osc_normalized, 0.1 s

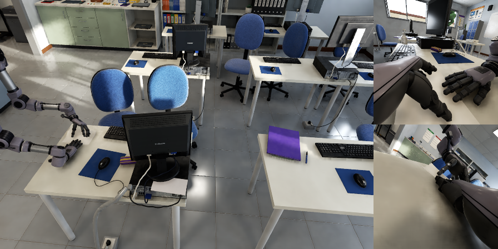R 408 -85 684, 9 41 -91, 19 89 42, 31, tips 55 104 74, 31 145 95, 5 155 100, -20 146 96, -44 122 85. L 451 24 770, -8 -70 -71, -92 32 -21, 96, tips 16 12 123, 26 -104 125, 5 -106 125, -16 -106 122, -39 -99 105. Base. Camera 1016 -1398 1979, 14 76 -64, 99 -17 2

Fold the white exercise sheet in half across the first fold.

[0.000, 0.000, 0.000, 0.000, 0.000, 0.000, 0.40, 0.000, 0.000, 0.000, 0.000, 0.005, -0.008, 0.000, 0.000, 0.000, 0.000, -0.005, 0.007, 0.000, 0.000, 0.000, -0.005, 0.031, 0.009, 0.021, 0.001, -0.095, -1.00, 0.000, 0.000, 0.000, 0.000, 0.000, 0.000, 0.000, 0.000, 0.000, 0.000, 0.000, 0.000, 0.000, 0.000, 0.000, 0.000, 0.000, 0.000]
